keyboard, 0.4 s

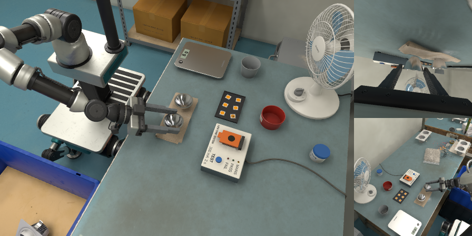R -14 826 545, 92 39 10, -11 0 99, 71. Camera 890, -1 83 56, 100 1 0

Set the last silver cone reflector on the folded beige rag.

> a1 f5 w1 x2
